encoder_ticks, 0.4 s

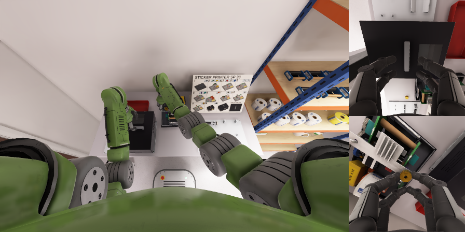R joints -28 41 11 44 141 117 40, 582 74 114, -1 -1 -100, -64 77 0, 20, tips 18 -20 147, 18 16 147, -18 6 146, -18 -7 146. L joints 10 -38 82 69 119 149 -70, 413 255 188, 0 0 -100, 100 0 0, 46, tips 18 31 147, 18 -31 146, -18 -31 147, -18 31 146. Torso joints 845. Base. Head 0 60. Camera 100 1 824, 50 0 -87, 0 -100 0
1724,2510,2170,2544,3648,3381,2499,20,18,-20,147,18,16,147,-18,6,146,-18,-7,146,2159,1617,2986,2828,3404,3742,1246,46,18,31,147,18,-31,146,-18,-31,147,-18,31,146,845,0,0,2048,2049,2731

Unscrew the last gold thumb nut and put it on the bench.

1718,2495,2193,2538,3648,3384,2299,4,18,-10,144,19,4,142,-18,-5,141,-18,3,141,2159,1617,2986,2828,3404,3742,1246,47,18,31,147,18,-32,146,-18,-32,146,-18,31,146,845,0,0,2048,2049,2731
